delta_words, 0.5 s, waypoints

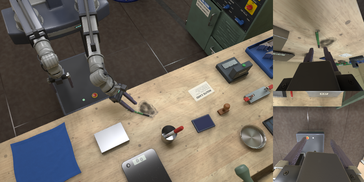R -367 1070 634, 0 100 0, -93 0 -37, 80. L 7 1012 500, 63 75 -20, 30 0 95, 33. Camera 1072, 2 86 50, 100 -2 0

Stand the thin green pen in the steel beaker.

R right 0 L left 8 down 44 away 2 tipaway 6 tipleft 20
